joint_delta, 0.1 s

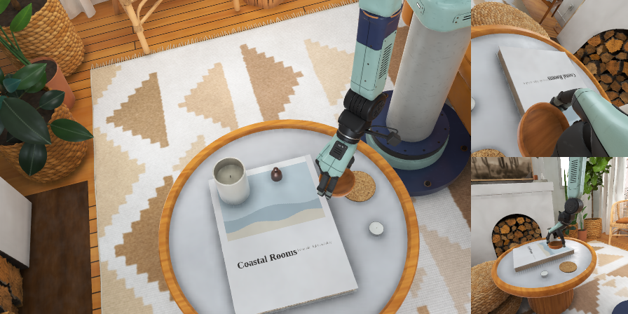R joints -36 73 3 100 5 -31 -7, 418 339 509, 1 0 -100, 80 61 0, 84, tips 15 -3 125, 24 97 125, 6 96 125, -10 43 56, -22 42 51. Camera 661 868 1581, 0 -53 -85, -97 21 -13

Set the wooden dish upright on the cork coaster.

R492497508566494443498485t501518502i499491501m500492500r500500500l501499500
